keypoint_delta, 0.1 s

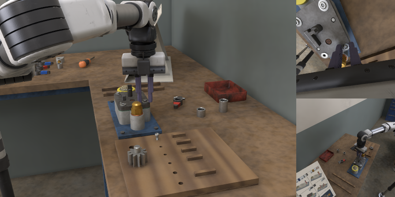R -19 305 799, 0 100 0, 100 0 2, 18. Base. Camera 383, -1 36 93, 100 3 0

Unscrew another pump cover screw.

R500500500503500517496500483 B500500500
